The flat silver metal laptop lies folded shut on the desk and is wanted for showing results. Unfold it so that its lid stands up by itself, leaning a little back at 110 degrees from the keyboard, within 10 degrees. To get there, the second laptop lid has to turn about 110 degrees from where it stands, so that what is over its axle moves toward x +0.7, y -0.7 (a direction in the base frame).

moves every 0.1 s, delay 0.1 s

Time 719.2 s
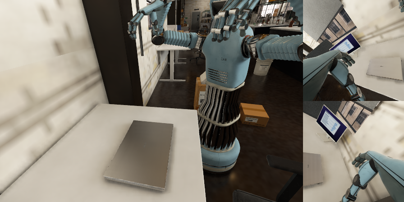C529 R494508435500600500414500448108t516523626i525655627m507655627r489656622l472656603e512516505 L561509366500600500586501552108t516477626i525345627m506345627r489344622l472344603e630522358

hold
Lt507496501i500496499m500499500
Lt536473500i501482492m500487499r500495499l500499499
Lt559442483i502468480m499463490r498480493l496495495
Lt552419457i503463469m499456482r495467484l491490489
Lt511416439i503472470m498457468r493464476l486483479
Lt484442453m499476476r495477480l487484477
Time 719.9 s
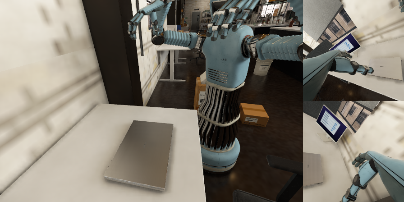C529 R494508435500600500414500448108t516523626i525655627m507655627r489656622l472656603e512516505 L561509366500600500586501552095t579421609i527311607m506308618r486322615l468341601e630522358

Lt478472477i501494491m499489485r497488486l492490484
Lt489491494m500496495r498493490l496495491
Lt495496497r499495493l498496492
L500508498500502500500t493496498l499497495e512504499
L501520495500504500500m500499498l499498496e528507499
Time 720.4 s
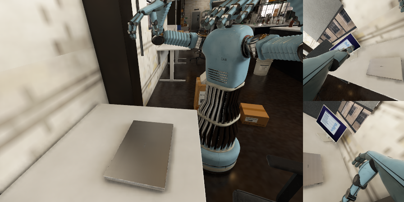C529 R494508435500600500414500448108t516523626i525655627m507655627r489656622l472656603e512516505 L561509366499600500586501552057t563362562i529296587m505281591r480295589l456327582e630522358

R501499500 L501532492500507500500t498499500m500499497l500498496e543512500
R501499501 L501542490500509500500l499498495e549516503
L500547489500510499500l499498495e537525503
L499547489501510499500m500499497e522533503
L498548487501510499500m500498496l500498496e515541503
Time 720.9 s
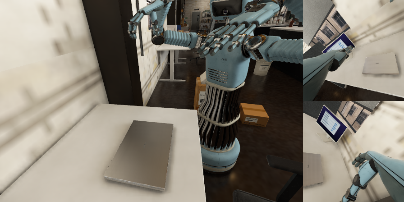C529 R494508435500600500414500448108t516523626i525655627m507655627r489656622l472656603e512516505 L561527362501600499592500539054t559360561i529296587m505283594r480294588l456326580e650530358

L499547487500509500500t499500500
L498548489500509499500
L497547489500510499500t498499500
L497548490500510499500
L497548490500509499500l499498496
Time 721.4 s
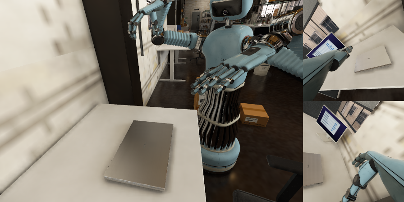C529 R494508435500600500414500448108t516523626i525655627m507655627r489656622l472656603e512516505 L559554355502600500598498520054t558360561i529296587m505284595r480294588l456326580e656551361

L496548490500510499500t500500499
L495548490500510500500t501500500
L495548490500509500500t499500500l499498496
L495548491499509499500t499500500
L495548491499510499500t500500501l500499498
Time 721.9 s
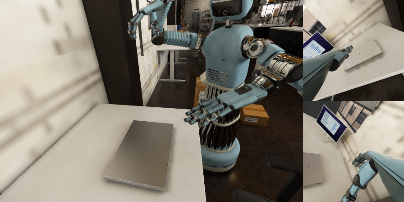C529 R494508435500600500414500448108t516523626i525655627m507655627r489656622l472656603e512516505 L557582349503600500600497501054t559360561i529296587m505284595r480294588l456325578e657566366

R500500500 L494548491500510500500t499499500l500499497
L494544491500509500500
L494538492499508500500t498499500l500499498
L496531494499506499500t497499500l499498496
L497523496499504499500
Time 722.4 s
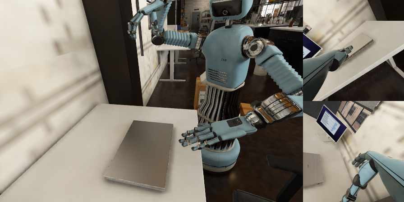C529 R494508434500600500414500448108t516523626i525655627m507655627r489656622l472656603e512516505 L553607344504600500598496482054t558360561i529296587m505284595r480294588l456325579e651575369

L497516497499503500500t501500500l500499498
L498510498500502500500t501500500l500499498
L499505499500501500500
L500502500
Lt501500500
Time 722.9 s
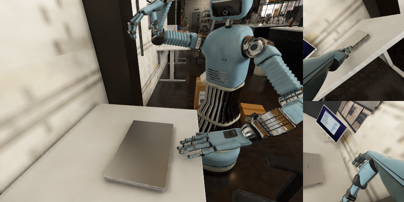C529 R494508434500600500414500448108t516523626i525655627m507655627r489656622l472656603e512516505 L552616342505600499597495476053t558360561i529296587m505284595r480294588l456325578e647577370

Lt500500499
Lt501500500
L497504501t497499500
L491512503t498499500
L488515504
L488512504
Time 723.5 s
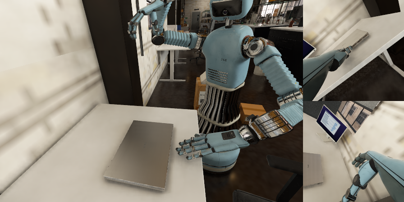C529 R494508434500600500414500448108t516523626i525655627m507655627r489656622l472656603e512516505 L550619343505600499597495476053t557359560i529296587m505284595r480294588l456325578e645579371

L489506503t501500500
L490502503
L492499503t499500500
L494497502t497499500m500499498
L495496502m499497494
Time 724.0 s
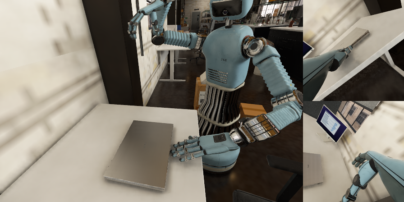C529 R494508434500600500414500448108t516523626i525655627m507655627r489656622l472656603e512516505 L545622344505600499597495476053t559360560i529296587m505285597r480294588l456325578e640580371

L494495502t497499500m499496492
L494494502t501500500m499495489l499499497
L494493502t501500500m499494487
L494492502m499493485l500499498
L494490502m499493483l500498496
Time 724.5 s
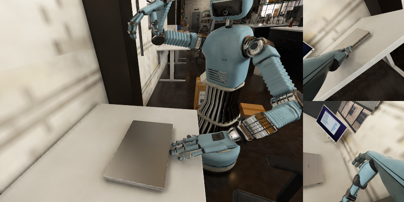C529 R494508434500600500414500448108t516523626i525655627m507655627r489656622l472656603e512516505 L543620345505600499597495476051t558360560i529296587m505288602r480294588l455325579e639580371

L495489501m499492481
L495488501t501500500m499492480
L495486502m500491483l499498496
L497484501m500496494
L498483501500500502500t501500500m501498499l499499498
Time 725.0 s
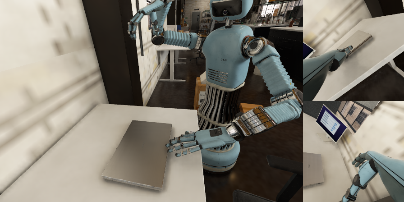C529 R493508435500600500414500449108t516523626i525655627m507655627r489656622l472656603e512516505 L540615346505600499597495476055t559360560i529296587m504280584r480294588l456325578e637578370

L497482501501500505500t499500500m501499502l500499497
L494481501502500507500t499500500m500501505
L490478502502500509500t499500500m500504509
L485477504502500509500t497499500l499498497
L481478505502500509500t498499500
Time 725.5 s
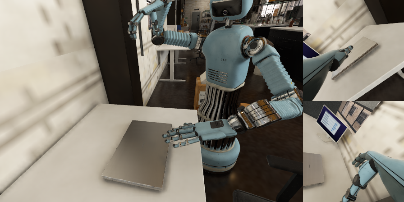C529 R494508434500600500414500448108t516523626i525655627m507655627r489656622l472656603e512516505 L537604346494600501597506476056t559360560i529296587m504280588r480294588l456325579e637577369

L476478507502499510500
L471478509502498511500t501500500l500500499
L468478511502497509500l500501501
L465475513501496504500t499500500
L462475514500496501500t499500500
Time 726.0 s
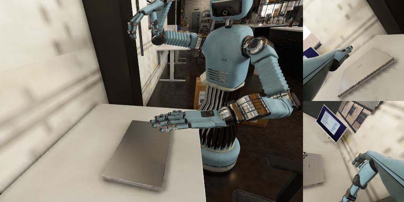C529 R494508434500600500414500448108t516523626i525655627m507655627r489656622l472656603e512516505 L522592351477597505595524480054t559360560i529296587m504282592r480294588l455324576e630578371

L460477513500495501500t499500500
L459482513500495501500
L458486515499496500500
L458489516499495500500
L458492515499495501500
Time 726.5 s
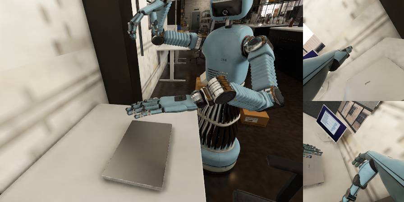C529 R494508435500600500414500449108t516523626i525655627m507655627r489656622l472656603e512516505 L499581359476597504596524488054t557360560i529296587m504282592r480294588l455324576e611572372

L459496515500496501500
L461499514500496501500
L464502512499496501500
L469504510499497501500
L475505508
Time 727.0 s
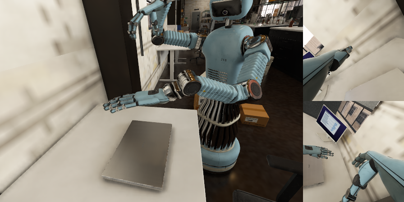C529 R494508435500600500414500448108t516523626i525655627m507655627r489656622l472656603e512516505 L477579367476597502597524496054t557360560i529296587m504282592r480294588l455324576e593567379

L481506505
L489504503
L497502501
hold
hold
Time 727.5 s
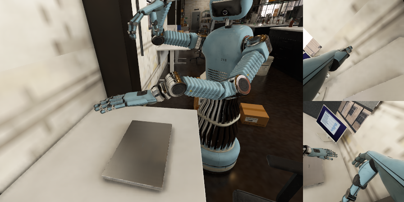C529 R494508435500600500414500448108t516523626i525655627m507655627r489656622l472656603e512516505 L468581370475597501597525497054t557360560i529296587m504282592r480294588l455324576e585563384

L502500499
L514501496500501498500
L527503492500502497500
L539505488499502497500
L547508486499503495500
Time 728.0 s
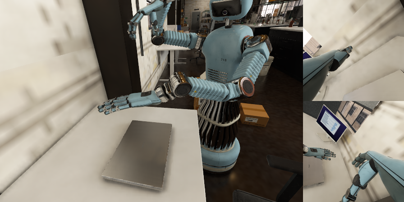C529 R493509435500600500414500448108t516523626i525655627m507655627r489656622l472656603e512516505 L474582368477597501597523495054t557360560i529296587m504282592r480294588l455324576e590566381

L550510485500504494500
L550511485501504494500
L550513485500503495500
L550516486500503495500
L549518486500504494500
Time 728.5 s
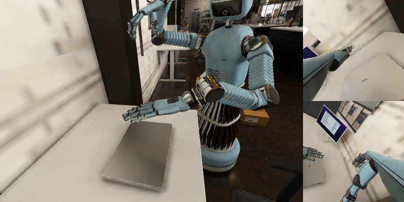C529 R494508434500600500414500448108t516523626i525655627m507655627r489656622l472656603e512516505 L501588359485599500598515490054t557360560i529296587m504282592r480294588l455324576e611573372

L548519486500504494500
L547521486500504494500
L546523486500504494500
L545526486500503494500
L543528487500503494500
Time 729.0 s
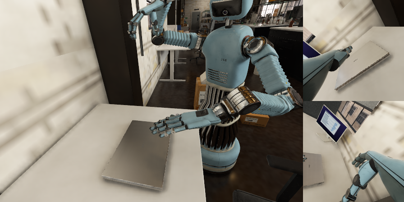C529 R494508435500600500414500448108t516523626i525655627m507655627r489656622l472656603e512516505 L527599351494600499598506482054t557360560i529296587m504282592r480294588l455324576e632576369

L538527489500503494500
L532523490500503495500
L524519493500502496500
L518515494500501497500
L512511496500501498500
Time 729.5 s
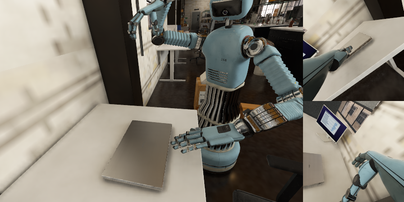C529 R494508434500600500414500448108t516523626i525655627m507655627r489656622l472656603e512516505 L547613345502600499597497477054t557360560i529296587m504282592r480294588l455324576e644577370

L507506498
L504503499
hold
hold
hold
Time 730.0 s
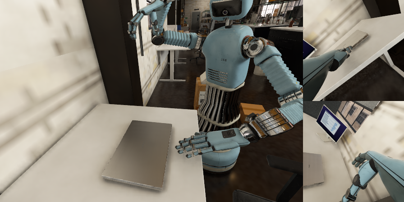C529 R494508435500600500414500448108t516523626i525655627m507655627r489656622l472656603e512516505 L551616343504600499597496476054t557360560i529296587m504282592r480294588l455324576e646578370

L492506502
L485511503500501500500
L484511503
L487509503
L489504503
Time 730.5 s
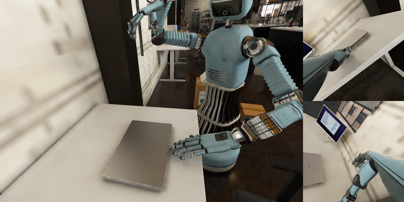C529 R493509434500600500414500448108t516523626i525655627m507655627r489656622l472656603e512516505 L545620344505600499597495475054t557360560i529296587m504282592r480294588l455324576e641579371

L490501503
L492498502
L494498502m499497496
L493496503m498496494
L492495503m498497495
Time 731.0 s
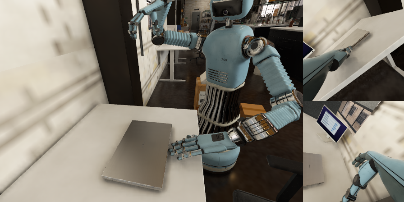C529 R494508434500600500414500448108t516523626i525655627m507655627r489656622l472656603e512516504 L542621345503600499597496476053t557360560i529296587m505285598r480294588l455324576e639580371

L492494503m499494488
L493493502m499493487
L494492502m499492486
L495489502m499493488
L496488502m500492487
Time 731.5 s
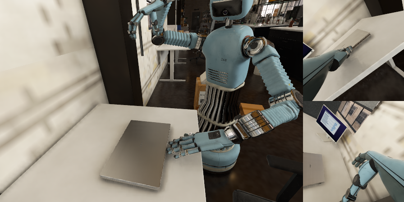C529 R494508435500600500414500449108t516523626i525655627m507655627r489656622l472656603e512516505 L540619345505600499597495476052t557360560i529296587m504287599r480294588l455324576e636579370

L496486501500500501500m500492486
L496483501m500491484
R500500501 L495480502m500492485
L492478502501500505500m500491483
L491479503501500507500m500491482
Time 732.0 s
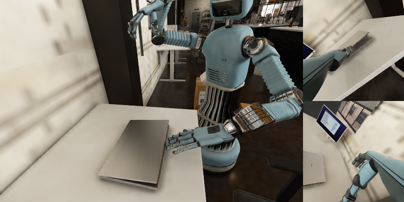C529 R494508435500600500414500448108t516523626i525655627m507655627r489656622l472656603e512516505 L539612346506600499597494476053t557360560i529296587m504285595r480294588l455324576e635576369

L494485502501500506500
L497493502m500493486
Lm500495489
L498497501m500496491
Lm500497494
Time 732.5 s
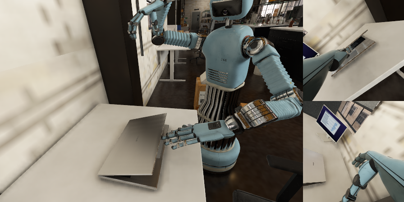C529 R494508435500600500414500448108t516523626i525655627m507655627r489656622l472656603e512516505 L537608346500600500597500476056t557360560i529296587m504279584r480294588l455324576e636576369

L497495501500501502500m500497494
L492487502501501505500m500498496
L487479504502500508500m501498494
L482475505502500510500m500498494
L478473506502500512500m500498495
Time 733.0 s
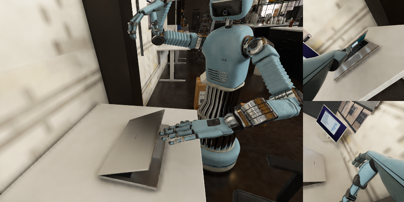C529 R494509435500600500414500448108t516523626i525655627m507655627r489656622l472656603e512516505 L533602347493600502597507476055t557360560i529296587m504280588r480294588l455324576e635576369

L474474508502499512500m500498495
L470475511502497512500m501498494
L466475513501496508500m500497492
L463473514500496503500m500496490
L461475515500496501500m500496489
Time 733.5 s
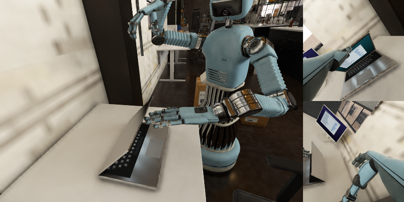C529 R494508435500600500414500448108t516523626i525655627m507655627r489656622l472656603e512516505 L516589353477597505595524481054t557360560i529296587m505283594r480294588l455324576e627577371

L459480515500496501500m500496489
R500500500 L458485515500496501500m500496489
L458488515500496501500m500497489
L458491515499495500500
L458492515499495500500m500496487
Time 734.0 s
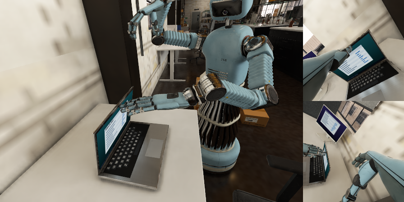C529 R494509434500600500414500448108t516523626i525655627m507655627r489656622l472656603e512516505 L493579361476597504596525489055t557360560i529296587m505280587r480294588l455324576e608571373

L459496515499496501500m500498493
L461500514499496501500m500499497
L465503511499497500500m500501504
L470505509499498500500m500501505
L478506506m500502506
